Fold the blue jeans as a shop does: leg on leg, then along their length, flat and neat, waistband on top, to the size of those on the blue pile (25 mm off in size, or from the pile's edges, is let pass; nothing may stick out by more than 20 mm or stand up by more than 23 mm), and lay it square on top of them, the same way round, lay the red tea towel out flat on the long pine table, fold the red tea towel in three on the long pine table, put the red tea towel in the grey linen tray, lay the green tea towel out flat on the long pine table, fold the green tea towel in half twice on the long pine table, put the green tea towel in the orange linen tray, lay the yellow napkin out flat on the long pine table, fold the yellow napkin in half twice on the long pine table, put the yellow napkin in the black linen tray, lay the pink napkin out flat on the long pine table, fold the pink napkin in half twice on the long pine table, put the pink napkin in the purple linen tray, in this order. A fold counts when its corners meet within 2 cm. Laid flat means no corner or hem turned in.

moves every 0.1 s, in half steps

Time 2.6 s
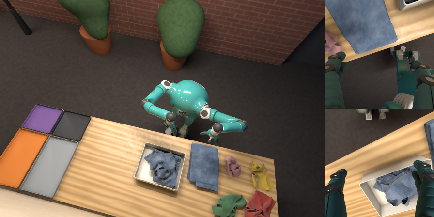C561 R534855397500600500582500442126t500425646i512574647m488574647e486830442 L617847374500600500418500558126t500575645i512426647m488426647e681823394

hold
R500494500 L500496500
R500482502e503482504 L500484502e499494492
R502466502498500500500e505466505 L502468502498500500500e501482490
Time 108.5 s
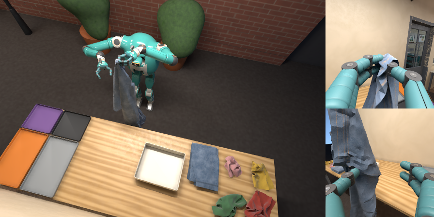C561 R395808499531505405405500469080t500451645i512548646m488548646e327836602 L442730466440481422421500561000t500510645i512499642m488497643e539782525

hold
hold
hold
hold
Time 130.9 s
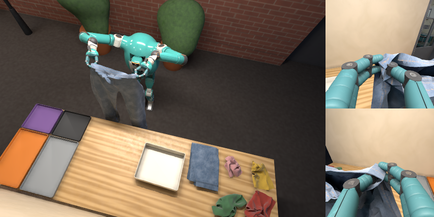C561 R386754477512510401401500488000t500496646i512505647m488505647e341784589 L471755456445511417417500555000t500510645i512499642m488497643e562786533

R488452503496500499500 L512448499497500503500
R491452504 L510452500497500503500
R493462504 L508462500
R495474503 L508476500
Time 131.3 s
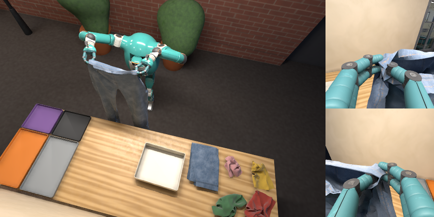C561 R384746477512509401401500488000t500496646i512505647m488505647e343781588 L473746456444509417417500556000t500510645i512499642m488497643e560784533

R497486503498500500500 L506488500
hold
hold
hold
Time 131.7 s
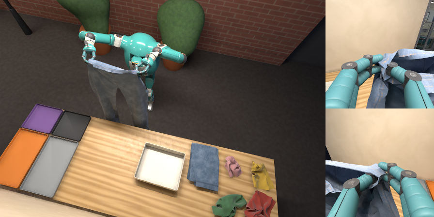C561 R384744477512509401401499487000t500496646i512505647m488505647e343781587 L473745456444509417417500556000t500510645i512499642m488497643e559783533

hold
hold
hold
hold
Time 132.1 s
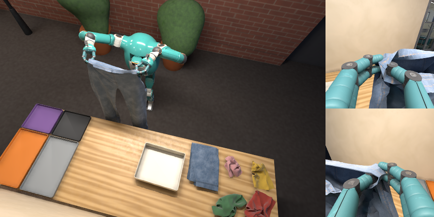C561 R384744477512509401401499487000t500496646i512505647m488505647e343781587 L473745456444509417417500556000t500510645i512499642m488497643e559783533

E500507
E500527
E500552
E500567
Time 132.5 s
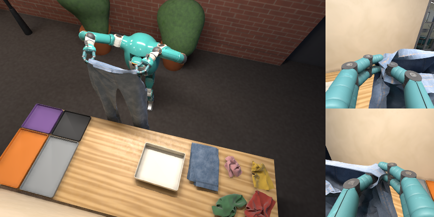C561 R384744477512509401401499487000t500496646i512505647m488505647e343781587 L473745456444509417417500556000t500510645i512499642m488497643e559783533

E500560
hold
hold
hold
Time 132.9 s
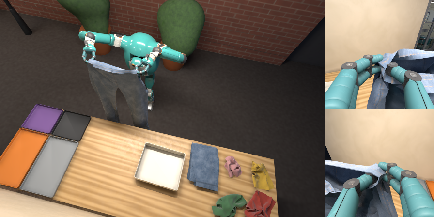C561 R384744477512509401401499487000t500496646i512505647m488505647e343781587 L473745456444509417417500556000t500510645i512499642m488497643e559783533

hold
hold
hold
hold
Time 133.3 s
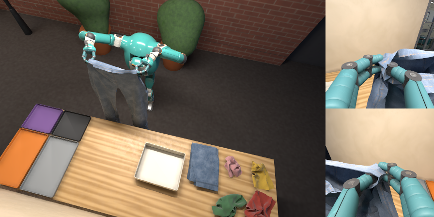C561 R384744477512509401401499487000t500496646i512505647m488505647e343781587 L473745456444509417417500556000t500510645i512499642m488497643e559783533

hold
hold
hold
hold
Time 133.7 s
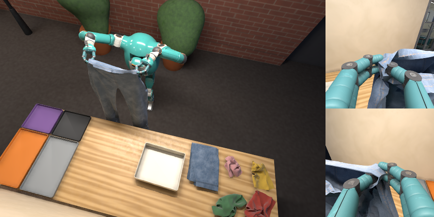C561 R384744477512509401401499487000t500496646i512505647m488505647e343781587 L473745456444509417417500556000t500510645i512499642m488497643e559783533

hold
hold
hold
hold
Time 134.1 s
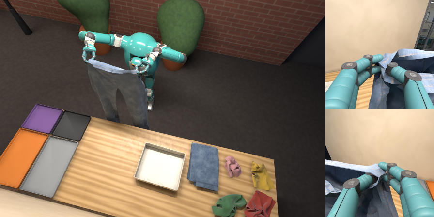C561 R384744477512509401401499487000t500496646i512505647m488505647e343781587 L473745456444509417417500556000t500510645i512499642m488497643e559783533

hold
hold
hold
hold
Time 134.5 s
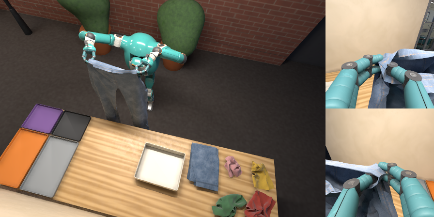C561 R384744477512509401401499487000t500496646i512505647m488505647e343781587 L473745456444509417417500556000t500510645i512499642m488497643e559783533

hold
hold
hold
hold
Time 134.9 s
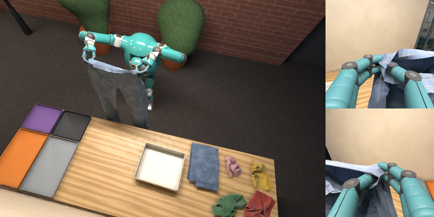C561 R384744477512509401401499487000t500496646i512505647m488505647e343781587 L473745456444509417417500556000t500510645i512499642m488497643e559783533

hold
hold
hold
hold
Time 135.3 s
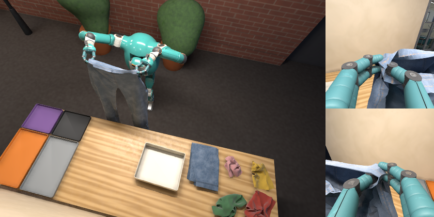C561 R384744477512509401401499487000t500496646i512505647m488505647e343781587 L473745456444509417417500556000t500510645i512499642m488497643e559783533

hold
R504450540 L513448534
R513398577 L521394567
R516352599e533434525 L526350588
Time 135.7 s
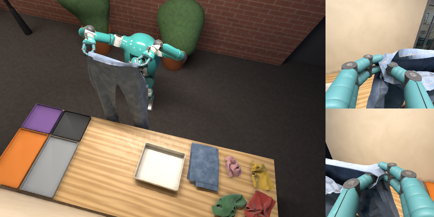C561 R386730487513508401401499487000t500496646i512505647m488505647e344776590 L476730465444509417417500556000t500510645i512499642m488497643e558779535

R514370583 L521370575500498500500
R496500509 L505500505
R476656428 L488654427e551570483
R481632447502502500500 L493630448
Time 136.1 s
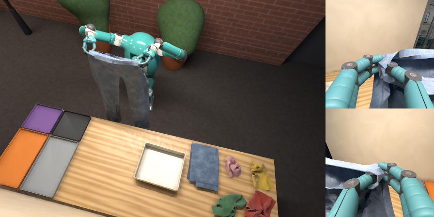C561 R385740485512510401401499488000t500496646i512505647m488505647e344776592 L475740463445511417417500555000t500510645i512499642m488497643e559778536

R509436568 L520436573
R516396597 L527398607
R498564492 L501564504
R483642416 L479642423
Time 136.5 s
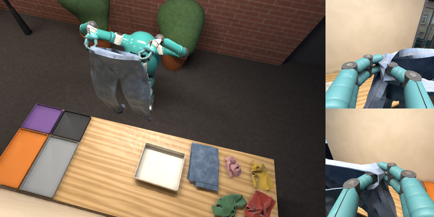C561 R387739492512508401401499488000t500496646i512505647m488505647e343776595 L477739472445509417416500555000t500510645i512499642m488497643e563778539

R494490485 L496488484
R510358580 L518354574e477432531
R500476543e497492519 L509478535e507490513
R484628451 L487630441
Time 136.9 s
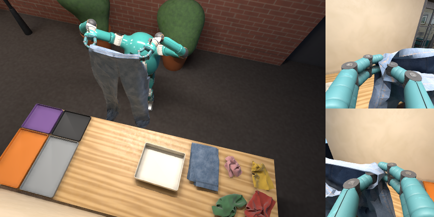C561 R387735495512508401401499488000t500496646i512505647m488505647e343774596 L477735474445508417417500555000t500510645i512499642m488497643e562775540

R492548467 L497540455
R518376564 L526354553
R518420564 L525400551
R492608461e474542496 L497598447e522550482
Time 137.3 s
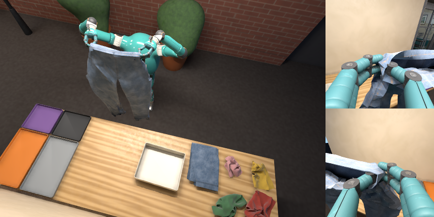C561 R389730498512507401401499488000t500496646i512505647m488505647e343773596 L478727475445508417417500556000t500510645i512499642m488497643e560773539

R479660408 L483662397
R490568459 L497576453
R503480528 L513486528i500511495
R509468551 L517470551
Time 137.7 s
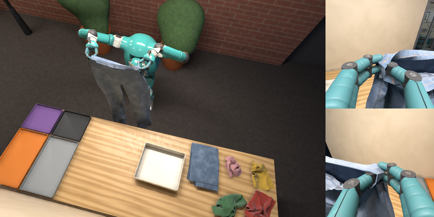C561 R387744490512508401401499488000t500496646i512504647m488505647e339780596 L477742467445509417417500556000t500510645i512498643m488497643e565782537

R502490526
hold
Lt500474485
L502502493
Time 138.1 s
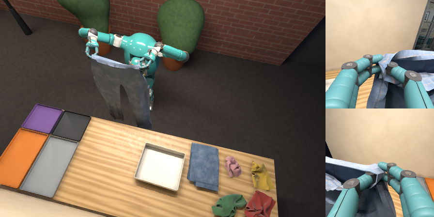C561 R387745490512509401401499488000t500496646i512504647m488505647e339780597 L477743466445510417417500555000t500510645i512498643m488497643e565782538

hold
hold
hold
hold
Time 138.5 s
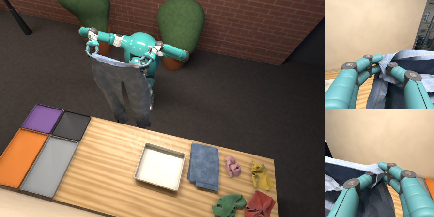C561 R387744491512509401401499488000t500496646i512504647m488505647e339780597 L477742468445509417417500555000t500510645i512498643m488497643e565781538

hold
hold
hold
hold
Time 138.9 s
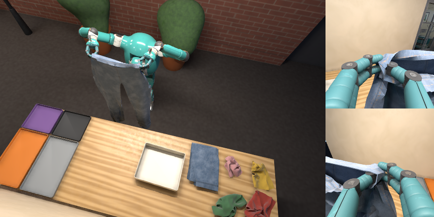C561 R387744491512509401401499488000t500496646i512504647m488505647e339780597 L477742468445509417417500556000t500510645i512498643m488497643e565782538

hold
hold
hold
hold
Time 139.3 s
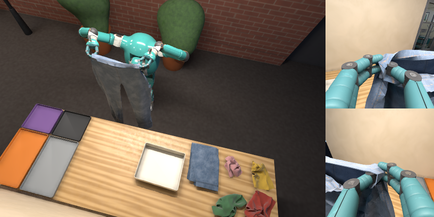C561 R387745491512509401401499488000t500496646i512504647m488505647e339780597 L477742467445509417417500556000t500510645i512498643m488497643e565782538

hold
hold
hold
hold
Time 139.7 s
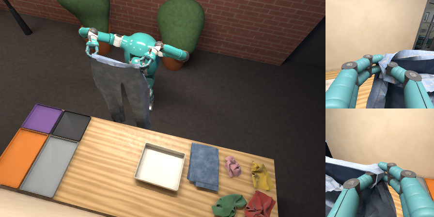C561 R387745491512509401401499488000t500496646i512504647m488505647e339780597 L477742467445509417417500556000t500510645i512498643m488497643e565782538

hold
hold
hold
hold
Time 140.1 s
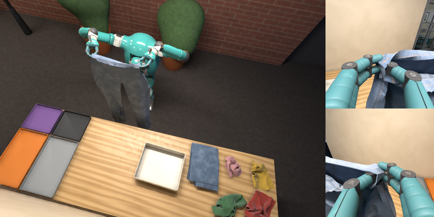C561 R387745491512509401401499488000t500496646i512504647m488505647e339780597 L477742467445509417417500556000t500510645i512498643m488497643e565782538

hold
hold
hold
hold
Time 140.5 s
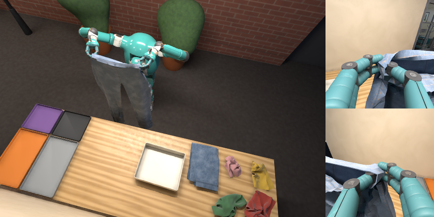C561 R387745491512509401401499488000t500496646i512504647m488505647e339780597 L477742467445509417417500556000t500510645i512498643m488497643e565782538

hold
hold
hold
hold
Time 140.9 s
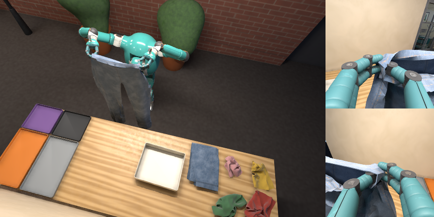C561 R387745491512509401401499488000t500496646i512504647m488505647e339780597 L477742467445509417417500556000t500510645i512498643m488497643e565782538

hold
hold
hold
hold
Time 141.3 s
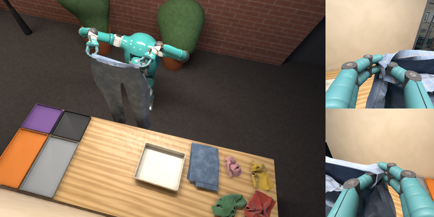C561 R387745491512509401401499488000t500496646i512504647m488505647e339780597 L477742467445509417417500556000t500510645i512498643m488497643e565782538

hold
hold
hold
hold
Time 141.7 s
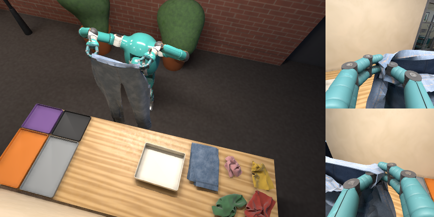C561 R387745491512509401401499488000t500496646i512504647m488505647e339780597 L477742467445509417417500556000t500510645i512498643m488497643e565782538

hold
hold
hold
hold
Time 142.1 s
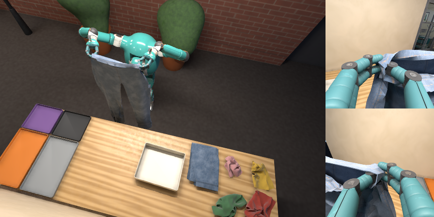C561 R387745491512509401401499488000t500496646i512504647m488505647e339780597 L477742467445509417417500556000t500510645i512498643m488497643e565782538

hold
hold
hold
hold
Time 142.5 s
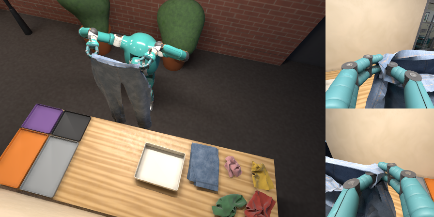C561 R387745491512509401401499488000t500496646i512504647m488505647e339780597 L477742467445509417417500556000t500510645i512498643m488497643e565782538

hold
hold
hold
hold
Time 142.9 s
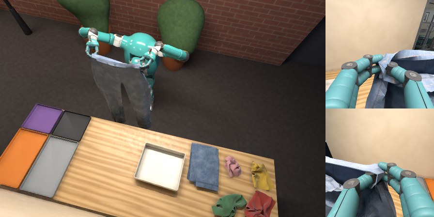C561 R387745491512509401401499488000t500496646i512504647m488505647e339780597 L477742467445509417417500556000t500510645i512498643m488497643e565782538

hold
hold
hold
hold
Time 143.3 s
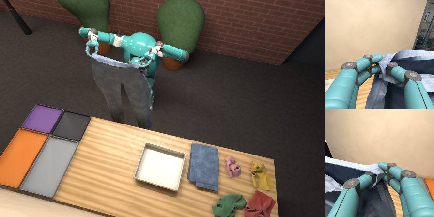C561 R387745491512509401401499488000t500496646i512504647m488505647e339780597 L477742467445509417417500556000t500510645i512498643m488497643e565782538

hold
hold
hold
hold
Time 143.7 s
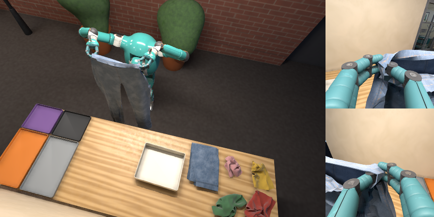C561 R387745491512509401401499488000t500496646i512504647m488505647e339780597 L477742467445509417417500556000t500510645i512498643m488497643e565782538

hold
hold
hold
hold
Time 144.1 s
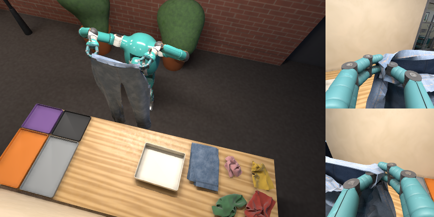C561 R387745491512509401401499488000t500496646i512504647m488505647e339780597 L477742467445509417417500556000t500510645i512498643m488497643e565782538

hold
hold
hold
hold
